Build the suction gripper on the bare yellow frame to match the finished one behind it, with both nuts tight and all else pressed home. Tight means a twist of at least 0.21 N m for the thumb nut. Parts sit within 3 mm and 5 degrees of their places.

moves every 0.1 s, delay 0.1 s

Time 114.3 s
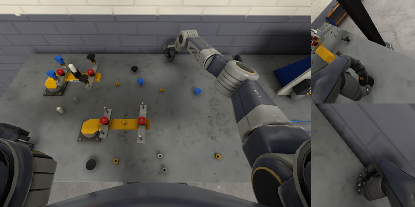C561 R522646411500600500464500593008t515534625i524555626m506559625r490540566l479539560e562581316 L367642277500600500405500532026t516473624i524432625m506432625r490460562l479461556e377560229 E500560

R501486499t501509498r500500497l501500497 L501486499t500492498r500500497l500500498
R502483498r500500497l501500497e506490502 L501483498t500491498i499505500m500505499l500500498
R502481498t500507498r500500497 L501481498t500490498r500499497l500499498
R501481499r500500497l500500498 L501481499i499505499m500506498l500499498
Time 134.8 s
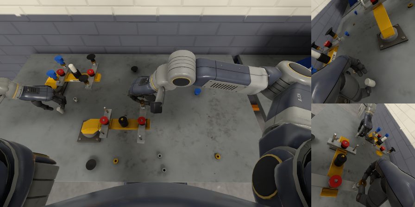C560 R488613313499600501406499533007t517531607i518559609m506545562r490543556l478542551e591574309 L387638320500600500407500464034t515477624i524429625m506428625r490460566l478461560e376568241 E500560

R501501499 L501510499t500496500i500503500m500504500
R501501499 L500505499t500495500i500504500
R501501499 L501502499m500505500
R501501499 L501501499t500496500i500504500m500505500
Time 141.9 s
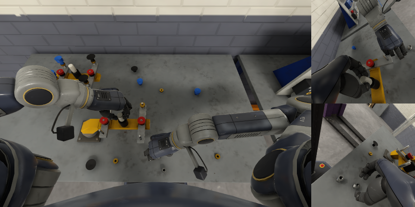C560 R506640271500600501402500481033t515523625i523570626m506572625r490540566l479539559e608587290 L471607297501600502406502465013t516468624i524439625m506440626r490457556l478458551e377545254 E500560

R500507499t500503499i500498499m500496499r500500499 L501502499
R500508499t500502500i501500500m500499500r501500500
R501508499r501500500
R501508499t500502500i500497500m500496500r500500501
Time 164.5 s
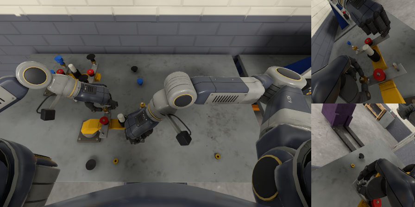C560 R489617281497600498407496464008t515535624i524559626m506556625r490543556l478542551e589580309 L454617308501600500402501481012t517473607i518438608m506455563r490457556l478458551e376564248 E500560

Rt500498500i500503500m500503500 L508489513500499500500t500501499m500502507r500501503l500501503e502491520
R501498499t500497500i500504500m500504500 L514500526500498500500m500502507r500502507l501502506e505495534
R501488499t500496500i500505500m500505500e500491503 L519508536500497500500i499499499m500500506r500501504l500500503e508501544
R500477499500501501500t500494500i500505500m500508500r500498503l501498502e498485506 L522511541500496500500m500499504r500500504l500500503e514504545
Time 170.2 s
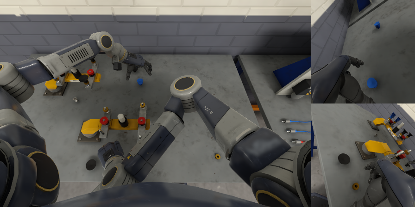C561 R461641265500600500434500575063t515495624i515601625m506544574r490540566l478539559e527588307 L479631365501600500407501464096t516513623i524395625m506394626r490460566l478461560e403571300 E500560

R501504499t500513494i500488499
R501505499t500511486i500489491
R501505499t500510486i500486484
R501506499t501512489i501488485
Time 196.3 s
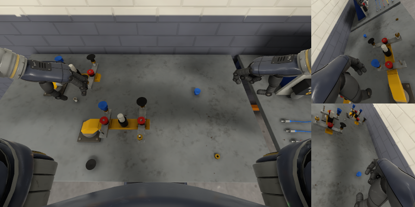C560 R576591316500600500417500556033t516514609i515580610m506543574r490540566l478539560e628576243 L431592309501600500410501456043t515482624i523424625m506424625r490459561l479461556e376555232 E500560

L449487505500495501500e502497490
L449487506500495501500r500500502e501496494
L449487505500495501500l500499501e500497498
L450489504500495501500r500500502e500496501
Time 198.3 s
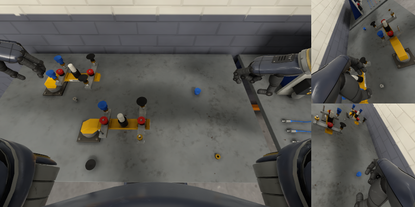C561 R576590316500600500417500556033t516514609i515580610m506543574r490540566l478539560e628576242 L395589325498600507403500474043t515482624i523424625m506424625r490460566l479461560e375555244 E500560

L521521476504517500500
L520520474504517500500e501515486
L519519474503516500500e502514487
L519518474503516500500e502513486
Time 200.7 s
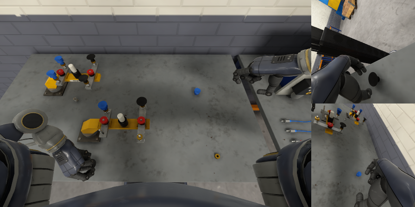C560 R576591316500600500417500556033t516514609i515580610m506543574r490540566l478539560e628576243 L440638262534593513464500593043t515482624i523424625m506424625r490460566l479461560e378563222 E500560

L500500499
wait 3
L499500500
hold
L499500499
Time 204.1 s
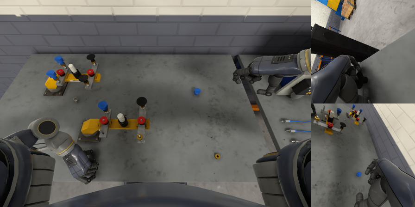C560 R576591316500600500417500556033t516514609i515580610m506543574r490540566l478539560e628576243 L440650261534593513464500593028t516483607i516423608m506457574r490460565l478461559e379571224 E500560

Lt501495499i501505499
L500502499
Li500505500
Lt500498500i500505500
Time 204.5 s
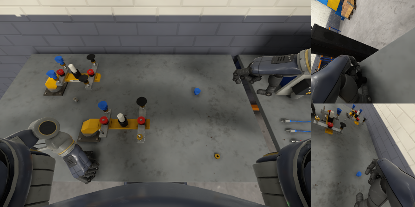C560 R576591316500600500417500556033t516514609i515580610m506543574r490540566l478539560e627576243 L440650261534593513464500593021t517479606i517428607m507457573r490460566l478461559e379571224 E500560

hold
L499501500t500499500i500505500
Lt501497500i501505500
Lt501496500
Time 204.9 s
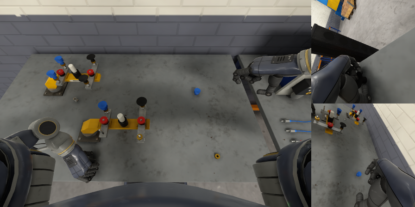C560 R576591316500600500417500556033t516514609i515580610m506543574r490540566l478539560e627576243 L440650261534593513464500593017t517477606i517433607m507457573r490460566l478461559e379571224 E500560

L500499500t501496500i501505500
L500497500t500496500i500504500
L500493499t500497500i500504500
L500489499t500497500i500505500
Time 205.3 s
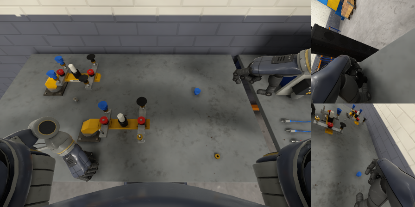C560 R576591316500600500417500556033t516514609i515580610m506543574r490540566l478539560e628576243 L440649261533593513464500593009t517472606i518439607m506457575r490460566l478461559e379570224 E500560

L500486499t500496500
L500484499t500497500i501505500e498487500
L500484499t500499499i500501499m500500499e499488500
L500486499t501497498i501503498m500500497r500499498l501500498
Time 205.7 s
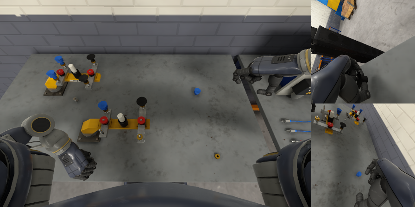C560 R576591316500600500417500556033t516514609i515580610m506543574r490540566l478539560e628576243 L440642261533593513464500593006t517470607i518442609m507457574r490460566l478461559e378565223 E500560

L500490499t501496497i501504497r500500497
L500495499t500495498i501505498m500500497l501500497
L500498499i501506498m500500497r500500497
L500499499t499498499i500505498m500500497r500500497l500500498
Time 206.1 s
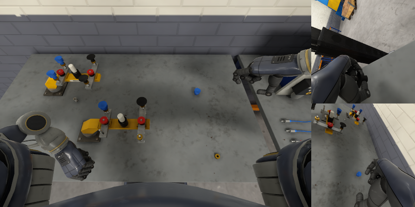C560 R576591316500600500417500556033t516514609i515580610m506543574r490540566l478539560e628576243 L440640261533593513464500593004t518468606i519441608m507456571r490460563l479460557e378564222 E500560

Lt500499499i500504498m500500497l500500498
Lm500500497r500499498
L501496500l500499499
L503484500499497500500m500499500
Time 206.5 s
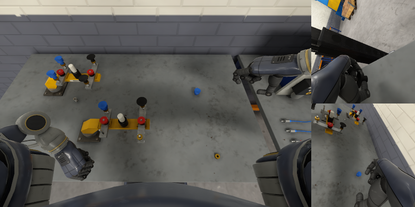C560 R576591316500600500417500556033t516514609i515580610m506543574r490540566l478539560e628576243 L440639262533593513464500593004t518468606i518441608m507456567r490459560l479460554e378564222 E500560

L507471502499493500500
L515464506499491500500
L526463510499489499500e497491509
L536467513499488499500i501505498e494494523
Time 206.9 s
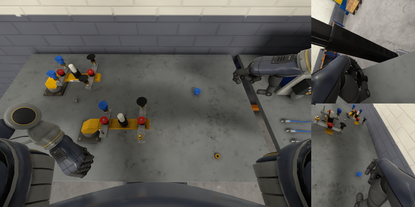C560 R576591316500600500417500556033t516514609i515580610m506543574r490540566l478539560e628576243 L445627264532594515454501589005t518468606i518441608m507456567r490459560l479459554e378560221 E500560

L543473516499488499500t500498499m500500499r500499499e492501536
L546479517500489499500t500497499i501506497m500500498l500500499e494504549
L547483517500489499500t500497498m500500497r500499498l500499498e496503556
L547484517499488498500m500500497e502500561
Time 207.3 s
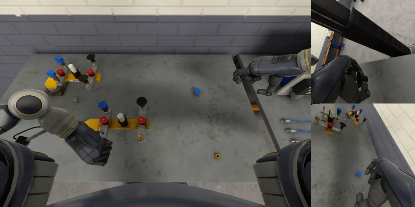C560 R576591316500600500417500556033t516514609i515580610m506543574r490540566l478539560e628576243 L463616271529594519440502580005t518468607i518441608m507456566r490458559l478459554e375559236 E500560

L547484517499488498500r499499498l500499498e509494564
L547484516500489498500
L542488514500490498500
L531498509500492498500
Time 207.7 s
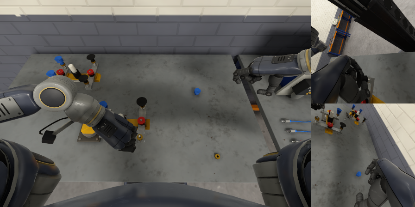C560 R576591316500600500417500556033t516514609i515580610m506543574r490540566l478539560e627576242 L484609280526594523426504567004t518468607i518441608m507456564r490457557l478458551e380555270 E500560

L518504505500495498500e512495523
L508504502e505498510
Lm500499499r500499499
Lt499499499i501504498m500499500r501500500
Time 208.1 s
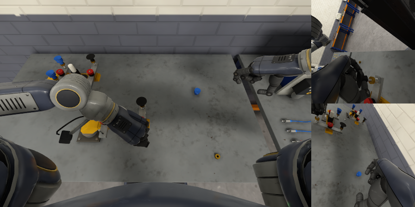C560 R576590316500600500417500556033t516514609i515580610m506543574r490540566l478539560e628576242 L489610282526594524423505564005t518468607i518441608m507455563r490457556l478458551e383554277 E500560

Lt499500499m500500502r500501502l501501501
Lm500501503l501501502
L499502499m500501503r500501503l501501503
L499504500m500501502
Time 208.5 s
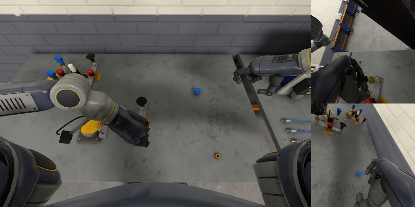C560 R576590316500600500417500556033t516514609i515580610m506543574r490540566l478539560e628576243 L489610282527593524423506564005t517469606i519441608m507456566r490458559l479459553e382554276 E500560

L500504499
L500502499
L499501499
L499502499
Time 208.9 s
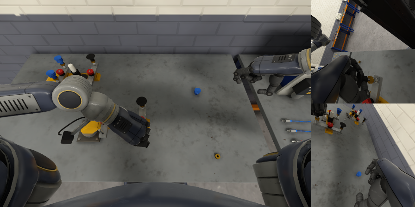C560 R576590316500600500417500556033t516514609i515580610m506543574r490540566l478539560e628576243 L489611282527593524423506564005t517469606i519441608m507456567r490459560l479459554e382555277 E500560

hold
L500502499
L500503499
L500503499t500498499
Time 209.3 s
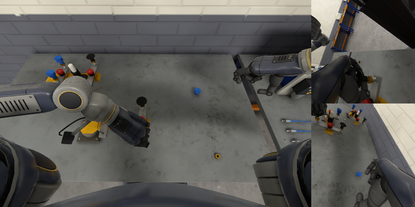C560 R576590316500600500417500556033t516514609i515580610m506543574r490540566l478539560e628576243 L489612282527593524423506564005t517469606i519442607m507456567r490459560l479459554e383555277 E500560

L500503499i500504498
L500503499t500497499i500505498m500499499r500500499l500500499
Li501505498m500499498r500499498l500500498
L500502499t501497499m500499498
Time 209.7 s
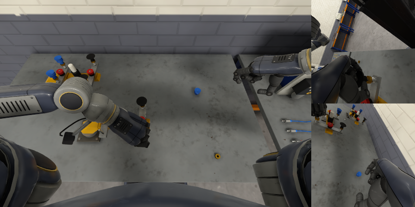C560 R576590316500600500417500556033t516514609i515580610m506543574r490540566l478539560e628576243 L489613282527593524423506564004t517468606i518442607m507455566r490458559l478459554e383555277 E500560

Lm500500497r500499498l500499498
L500502499m500500498r499499498
L500501499
L500498499
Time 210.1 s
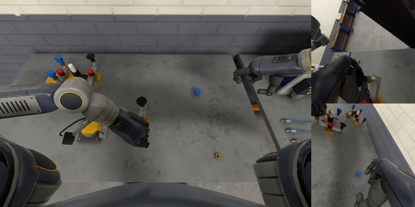C560 R576590316500600500417500556033t516514609i515580610m506543574r490540566l478539560e628576243 L489613282527593524423506564004t518468606i519441607m507455564r490457557l478459552e383555277 E500560

L500494499
L500492498
L500493498
L499496499
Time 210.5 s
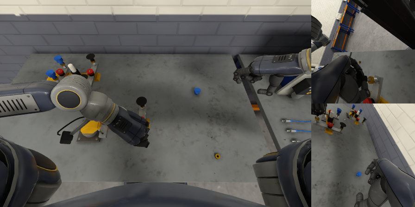C560 R576590316500600500417500556033t516514609i515580610m506543574r490540566l478539560e628576243 L489610282527593524423506564004t518468607i519441608m507455563r489457557l478458552e382555276 E500560

hold
hold
L500502500503500499500
L501503500505499497500
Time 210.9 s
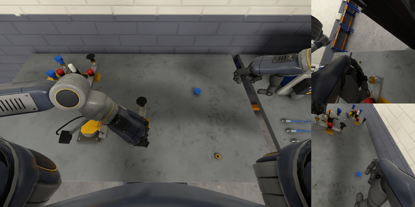C560 R576590316500600500417500556033t516514609i515580610m506543574r490540566l478539560e628576243 L489610282527593525423505564004t518468607i519441608m507455563r489457557l478458552e382555276 E500560

L501503500506499496500e495504491
L500503499505500496500
L499503499
hold
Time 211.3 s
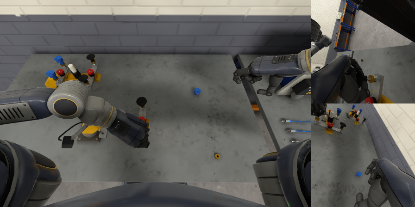C560 R576590316500600500417500556033t516514609i515580610m506543574r490540566l478539560e628576243 L490612282532590531423505564004t518468607i519441608m507455563r489457557l478458552e380557272 E500560

L500501500
L500502500
L500502499
hold
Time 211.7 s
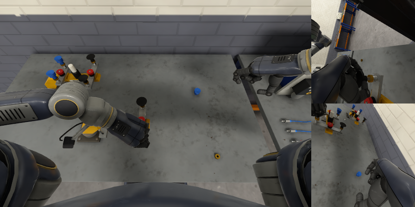C560 R576590316500600500417500556033t516514609i515580610m506543574r490540566l478539560e627576242 L490612283531590531423505564004t518468607i519441608m507455563r489457557l478458552e380558272 E500560

L500500498
L499500498
hold
L498500499
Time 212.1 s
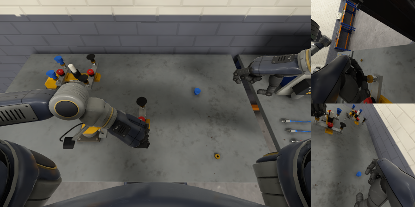C560 R576590316500600500417500556033t516514609i515580610m506543574r490540566l478539560e628576242 L490613282531590531423505564004t518468607i519441608m507455563r489457557l478458552e380558272 E500560

hold
L499500500
L500501501
hold
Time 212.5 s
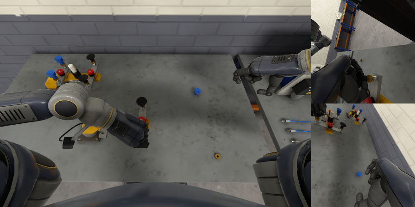C560 R576590316500600500417500556033t516514609i515580610m506543574r490540566l478539560e627576243 L489613283531590531423505564004t518468607i519441608m507455563r489457557l478458552e380558272 E500560

L501500500e501496503
L501500499
L501501498
L500501497
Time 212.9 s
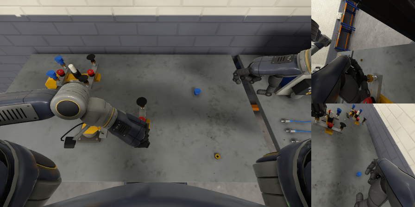C560 R576591316500600500417500556033t516514609i515580610m506543574r490540566l478539560e627576242 L490613283531590531423505564004t518468607i519441607m507455563r489457557l478458552e381557273 E500560

L499500497
hold
L499501499
L499502500
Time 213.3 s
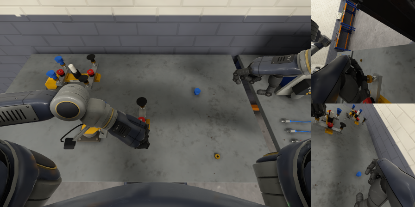C560 R576591316500600500417500556033t516514609i515580610m506543574r490540566l478539560e627576242 L490614282531590531423505564004t518468607i519441607m507455563r489457557l478458552e381558273 E500560

hold
hold
Lt499497497m500500499r500500499l500500499
hold
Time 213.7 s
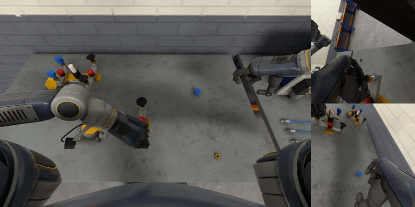C560 R576591316500600500417500556033t516514609i515580610m506543574r490540566l478539560e627576242 L490614283531590531423505564004t518468607i519441608m507455563r489457556l478458551e381558273 E500560

L500500499t499496497i501507497
L500502499t499494497i501509497
L500503499t500494497
L500503499i501509496
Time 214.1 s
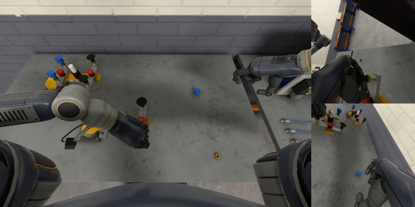C560 R576591316500600500417500556033t516514609i515580610m506543574r490540566l478539560e627576242 L490615282531590531423505564004t517467606i518442608m507455562r490457556l478458551e381558273 E500560

L500503499t500495498i501506497
Lt500498499i500502499
L500499499t500501500i500499500
L499497498500500502500t500503500i500498500
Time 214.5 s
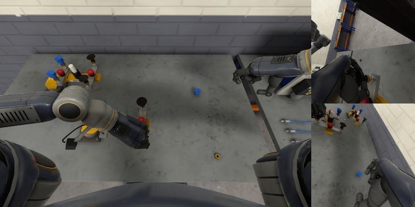C560 R576591316500600500417500556033t516514609i515580610m506543574r490540566l478539560e628576242 L490615282531590531423505564005t517468607i518441608m507455562r490457556l478458551e381558273 E500560

L498495497499500503500t500504501i500497500
L498496498498500504500t500504500i500496499
L499498499498499504500t499511500i498487499m500501505r500502504l501501504
L500500499498499504500t498514500i497482499m500501506r500501504l501501503
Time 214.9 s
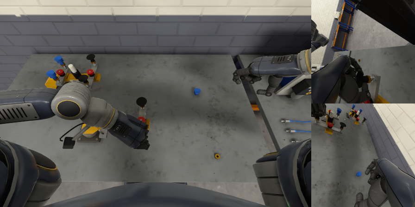C560 R576591316500600500417500556033t516514609i515580610m506543574r490540566l478539560e627576242 L489614282526592529423502563014t517474607i518434608m507456563r490458556l478459551e382555276 E500560

L500502499499500504500t499511500m500499507r500502507l501502506
L500502499499500503500t499503499i499495500m499500506l500501503
Lt500499499i500501500m499500505r500500504l500500503
Li500503500m500501504r500500502l500500502
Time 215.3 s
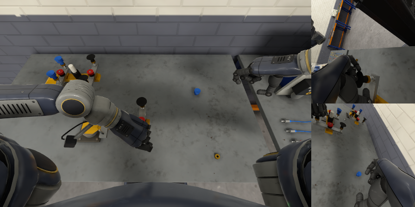C560 R576591316500600500417500556033t516514609i515580610m506543574r490540566l478539560e627576242 L489615282522593528422500563030t516484607i516421607m506456571r490460563l478461556e384553279 E500560

L499500499t501497500i501504500r500500503l501501503
L499501499t501495500i501505500l501501502
Li501505500
Li500505500
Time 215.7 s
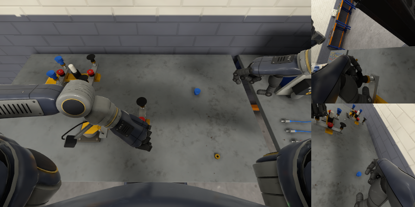C560 R576591316500600500417500556033t516514609i515580610m506543574r490540566l478539560e627576242 L489615282522593528423500563023t517480607i517426607m507457574r490460566l479461559e384553279 E500560

Lt500498500i500505500
Li500505500
Lt500499500i500505500
Lt501497500i501505500
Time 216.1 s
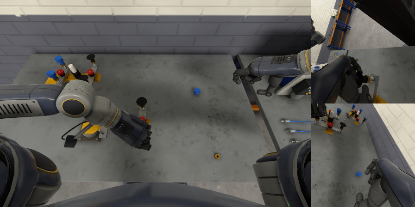C560 R576591316500600500417500556033t516514609i515580610m506543574r490540566l478539560e627576242 L489615282522593528423500563018t517477607i517432607m507457574r490460566l479461559e384553279 E500560

Lt501496500i501505500
Lt501496500i501505500
Lt500496500i500505500
Lt500496500i500505500
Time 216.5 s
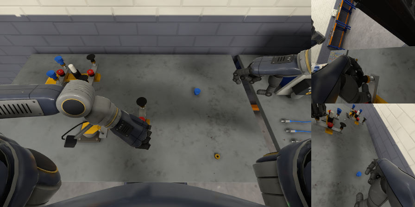C560 R576591316500600500417500556033t516514609i515580610m506543574r490540566l478539560e627576242 L489615282522593528422500563010t518472607i518439608m507457574r490460566l479461559e384553279 E500560

Lt500496500i499500500
Lt500496500i500499500
L499500499t500496500
Lt500500499i501503499
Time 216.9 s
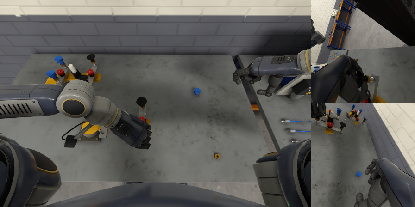C560 R576591316500600500417500556033t516514609i515580610m506543574r490540566l478539560e627576242 L489615282522593528422500563006t517468607i518439608m507457574r490460566l479461559e384553279 E500560

Lt500498497i501507497m500500498r500500498l500499498
Lt501495496i502509496m500500497r500500497l501500497
Lt501494497i501508496m500500497l501500497
Li501507497m500500497r500500497l501499497
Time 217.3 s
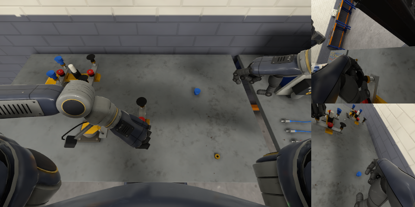C560 R576591316500600500417500556033t516514609i515580610m506543574r490540566l478539560e627576242 L489615282522593528422500563004t518468606i519441607m507456571r490460563l479461557e384553279 E500560

L499500499t500497499i500505498m500500497r500500497l501500497
L499501499t500498500i501504499m500500497l500500498
L500502499m500500497r500500497l500500498
L500503499t500498499i501505498m500500497
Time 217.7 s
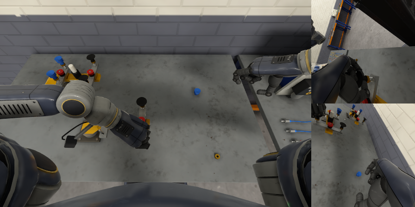C560 R576591316500600500417500556033t516514609i515580610m506543574r490540566l478539560e627576242 L489615282522593528422500563004t518468606i518441608m507456568r490460560l479461554e384553279 E500560

L499504499i501504499
Lt500499500i500501500m500500501r500500501l500500501
L499503499t500501500i500499500
Lt500502500i499497500
Lt500504500i499496500
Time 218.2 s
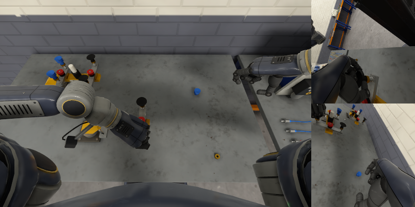C560 R576591316500600500417500556033t516514609i515580610m506543574r490540566l478539560e627576242 L489615282523593528422500563005t518468607i518440608m507456567r490460560l478460554e384554279 E500560

Lt500505501i500496500
Lt499512500i499488500m500501504r500500502l500500502
Lt497515503i497483502m499500507l501501503
Lm499500507r500500502
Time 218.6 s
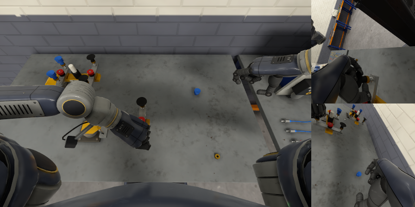C560 R576591316500600500417500556033t516514609i515580610m506543574r490540566l478539560e627576242 L489615282523593528422501563018t518478607i517431608m507457567r490460561l478460555e384554279 E500560

Lt498506502m499499507r500500502l501501502
Lm499498508r500500502l500500502
Lm500497508r500500502
Lm500497508r500500502
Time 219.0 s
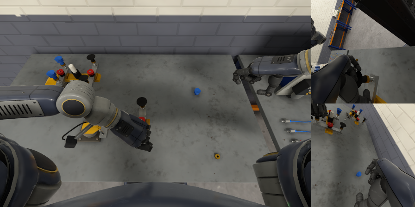C560 R576591316500600500417500556033t516514609i515580610m506543574r490540566l478539560e628576242 L489615282523593527422501563032t515486609i515420610m506458572r490460564l479461558e384554278 E500560

L500503499l500500501
L501502499m499497506r500500501e503495505
Le502494505
L500500499m499497505
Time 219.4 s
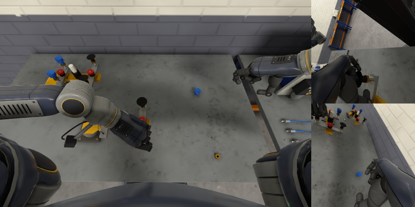C560 R576590316500600500417500556033t516514609i515580610m506543574r490540566l478539560e628576242 L489615282523593527422501563033t515486609i515420610m506457575r490460566l478461559e384553279 E500560

L499488499500499501500
L497475499500497501500m500498503
L486469503499492502500m501501498
L473470507497486503500m501502496e482487455
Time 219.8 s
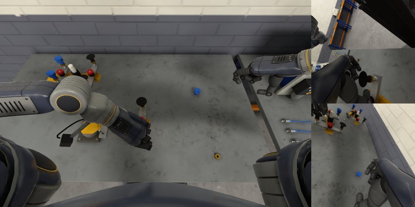C560 R576591316500600500417500556033t516514609i515580610m506543574r490540566l478539560e627576242 L488608282521594528420500560034t515486609i515420610m505454579r490460566l478461559e381549273 E500560

L462478511496484502500e481494440
L456487513496484502500m500501497
L454492515496483502500
L454493516495483502500e496503446
